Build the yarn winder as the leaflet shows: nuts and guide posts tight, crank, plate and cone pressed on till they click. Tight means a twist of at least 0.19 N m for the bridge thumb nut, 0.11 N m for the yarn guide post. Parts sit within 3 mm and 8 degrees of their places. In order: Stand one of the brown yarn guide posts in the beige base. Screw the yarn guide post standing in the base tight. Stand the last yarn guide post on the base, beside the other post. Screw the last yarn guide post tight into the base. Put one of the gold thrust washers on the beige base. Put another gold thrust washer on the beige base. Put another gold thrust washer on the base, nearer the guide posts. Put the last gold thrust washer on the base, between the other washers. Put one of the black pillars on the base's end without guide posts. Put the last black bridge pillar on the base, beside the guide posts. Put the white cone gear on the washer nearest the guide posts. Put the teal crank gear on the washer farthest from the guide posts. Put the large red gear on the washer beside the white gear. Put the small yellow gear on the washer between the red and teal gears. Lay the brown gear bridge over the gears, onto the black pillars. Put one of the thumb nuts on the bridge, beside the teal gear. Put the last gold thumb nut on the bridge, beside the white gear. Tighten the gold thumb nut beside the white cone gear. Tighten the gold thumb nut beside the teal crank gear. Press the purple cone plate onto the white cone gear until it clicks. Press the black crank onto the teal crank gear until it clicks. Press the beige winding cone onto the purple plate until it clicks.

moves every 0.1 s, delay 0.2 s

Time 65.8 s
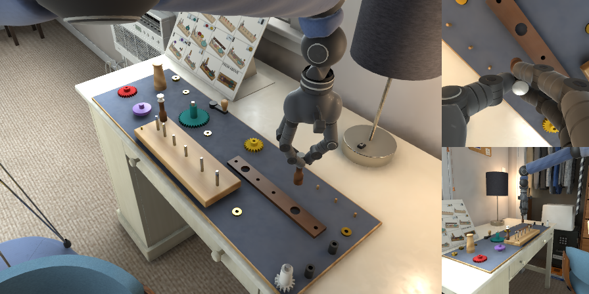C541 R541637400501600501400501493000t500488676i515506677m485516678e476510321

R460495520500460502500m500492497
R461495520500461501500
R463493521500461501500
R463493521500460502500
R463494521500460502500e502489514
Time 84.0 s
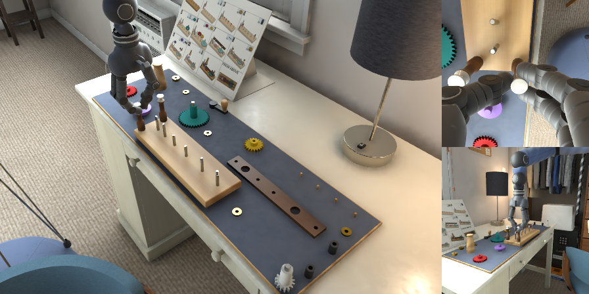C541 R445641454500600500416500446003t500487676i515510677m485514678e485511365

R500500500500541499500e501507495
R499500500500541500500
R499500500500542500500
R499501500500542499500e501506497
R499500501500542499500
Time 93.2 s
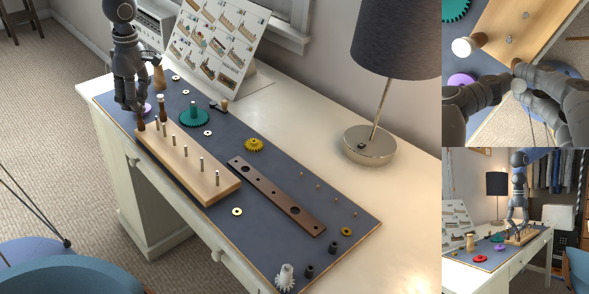C541 R444641455499600500453500412000t500487676i515508676m485508676e483503369

R501500500500543500500e502508493
R501500500500543500500
R501500500500543499500
R501500500500543499500e501508496
R500500500500543499500
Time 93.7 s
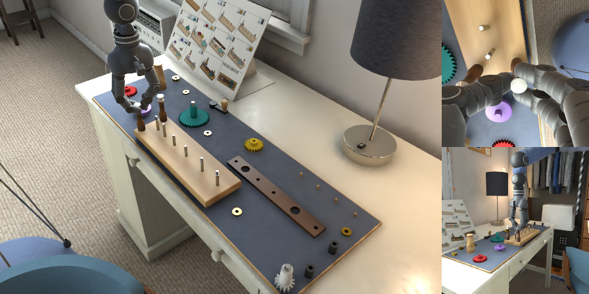C541 R445641454499600500404499472000t500487676i515508676m485508676e484507366

R500500500500543499500
R500500500500543499500e501507496
R500500500500542499500
R499500500499543499500
R499500500499543499500e502507497
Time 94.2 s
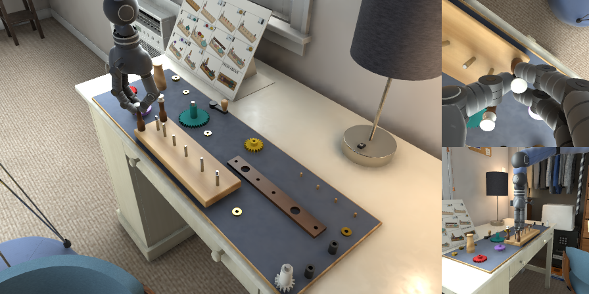C541 R445641453499600501409499542000t500487676i515508676m485508676e484509364

R499500500500543499500
R499500500500543499500e501506497
R499500500499543500500
R499500501499542500500
R499500501499542499500e501505500
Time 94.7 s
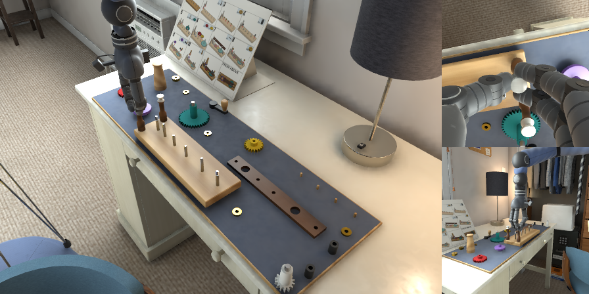C541 R444642453500600501467499594000t500487676i515508676m485508676e485513363

R499500501499543499500
R499500501499543500500
R499500501500543500500e501506496
R499500501500540500500
R499500501499525500500
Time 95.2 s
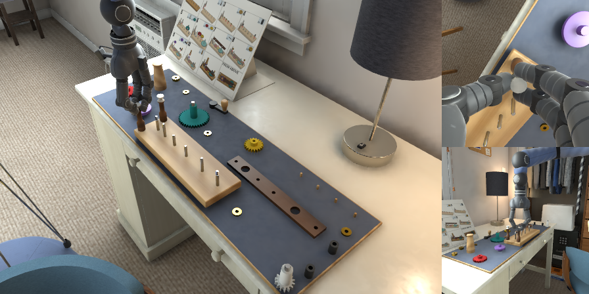C541 R444642453500600500544500590000t500487676i515508676m485508676e485516362

R499500501499510500500
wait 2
Rt500521488
Rt500515492i500493496m500491496
Rt500502498i500504500m500503500
Rt500493500i500512502m500511502
Rt500491501i500513503m500513503
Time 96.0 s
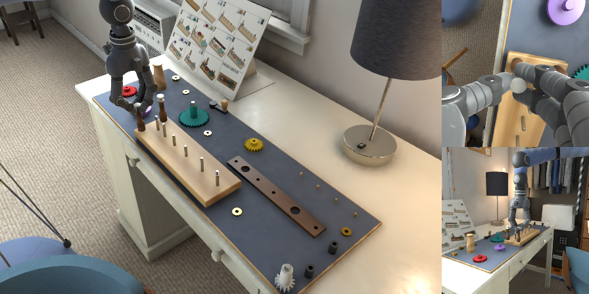C541 R443642453500600500569500572000t500487676i515508675m485508676e486517363

Rt500491502i500514504m500514504
Rt500496501m500508502
Ri500501500m500502500
R499498501500496500500t500501500m500499500
R499499500500482500500m500498500
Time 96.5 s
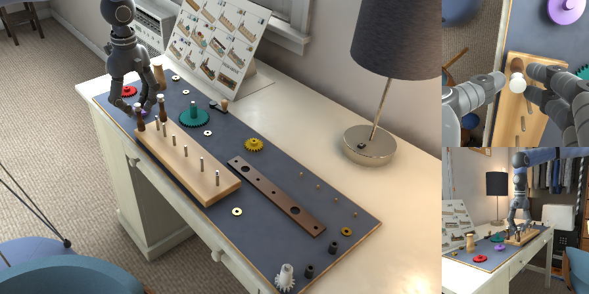C541 R444642453500600499569500572022t500477677i515522679m485522679e486517363

R500499500500467500500m500499500e500496496
R500499500500459500500i500499500m500499499
R500498500500457500500
R500499500500457500500e499495498
R501499500500458500500
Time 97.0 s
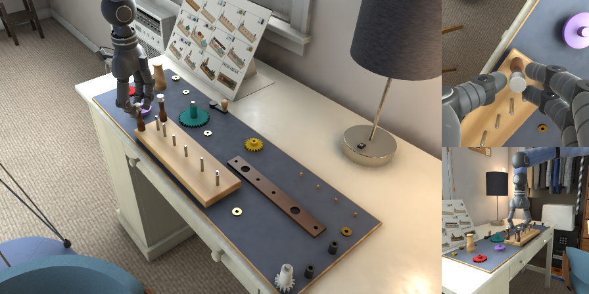C541 R444642453500600500526500597019t500478677i515520678m485520678e485515363

R500499501500458500500
R500499501500458499500e500495499
R500499501500457499500
R500498502500457500500e499494500
R500499502500458500500
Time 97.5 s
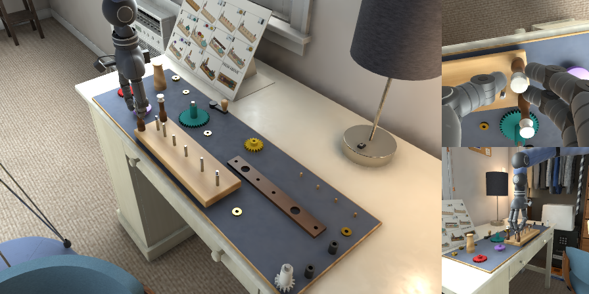C541 R445642453501600500442500582019t500478677i515520678m485520678e485512364

R500498502500458500500
R499499501500458500500e499495500
R499499501500458500500
R499499501500457500500
R499498502500457500500e499495501
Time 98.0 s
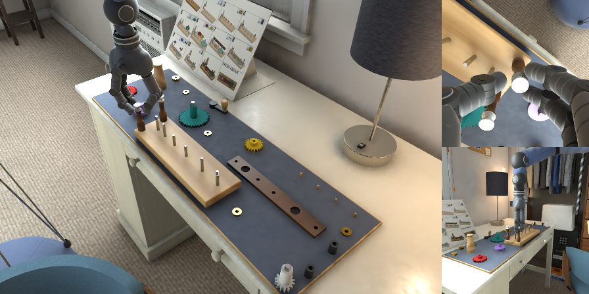C541 R445642454500600500403500524019t500478677i515520678m485520678e484509365

R498498502500458500500
R498499502500458499500e499494502
R498500502500458500500
R498498502500458500500e499494501
R498498501500458500500
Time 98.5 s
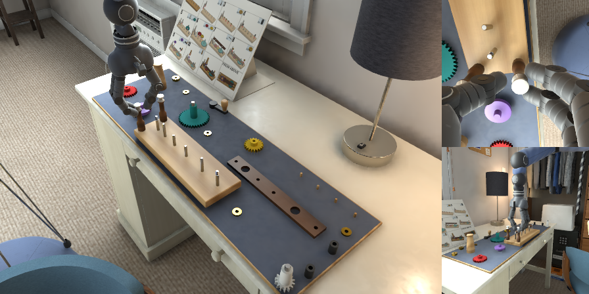C541 R445642454500600500415500447019t500478677i515520678m485520678e484506367

R497498501500457500500e499494501
R497499501500457500500
R497499501500458500500e499495501
R497499501500458500500
R497499500500458500500e499495500
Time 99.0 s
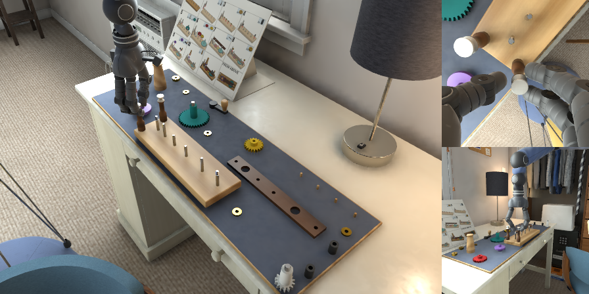C541 R445642455499600500478500402019t500478677i515520678m485520678e483502370

R498499500500458500500
R498499500501457500500e498494500
R497499500501457500500
R497498499500458500500
R498499499500458500500e498495500
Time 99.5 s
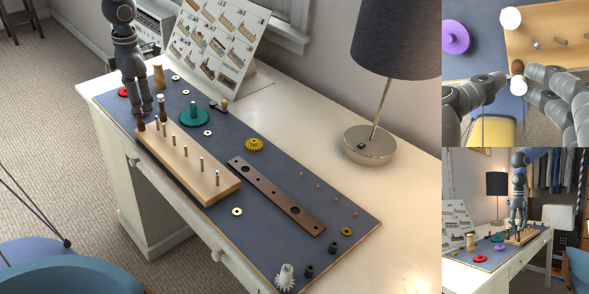C541 R444642455499600500555500416019t500478677i515520678m485520678e482499371

R498499499500458500500
R498498499500458500500
R498498499500458500500e498494501
R499499499500457500500
R499499499500460500500
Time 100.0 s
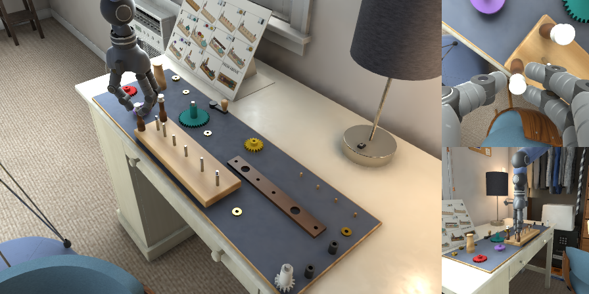C541 R443642454500600500599500488019t500478677i515520678m485520678e480494373

R499498500500476500500
R499498500500492500500
hold
hold
Rt500505500i500496500m500496500
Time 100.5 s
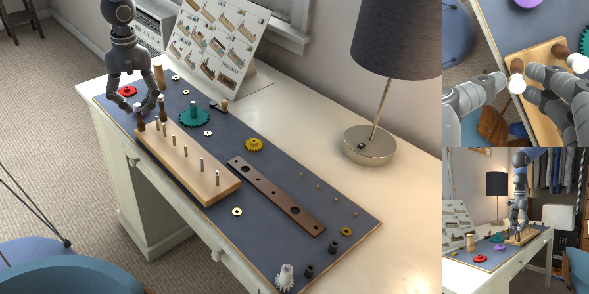C541 R444642454500600500597501526019t500478677i515520678m485520678e480493373

Ri500495500
Rt500506500i500495500m500496500
Rt500506500i500495500m500496500
Rt500500499i500495500m500496500
Ri500495500m500496500
R499499501500502499500t500506498i500497499m500498499
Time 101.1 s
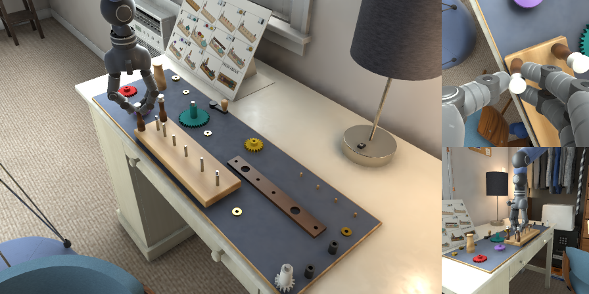C541 R443642454499600500597501525009t500483677i515515678m485515678e480493373

R498500501500517499500t500517494i500492496m500492496e501502499
R498500502500533500500t500525489i500486493m500486493
R499499502500541500500t500523489i500485493m500485494
R501500502500543500500t500520490i500488495m500488495e503509495
R501500502500543500500m500488495
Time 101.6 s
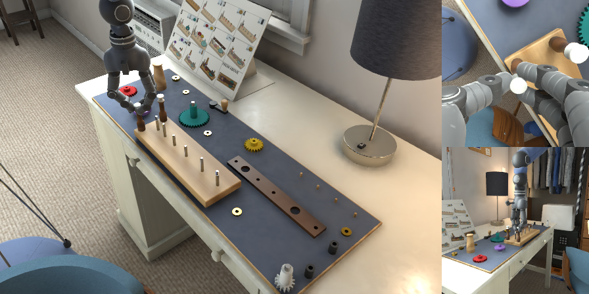C541 R443642454500600500600500493000t500488676i515509676m485511676e480494373

R500500502500543500500t500521490i500488495m500488495
R500500502500543500500t500522489m500487495e503509495
R501500502500543500500i500487494m500486494
R501500502500543500500t500523488
R501500502500543500500e503509494
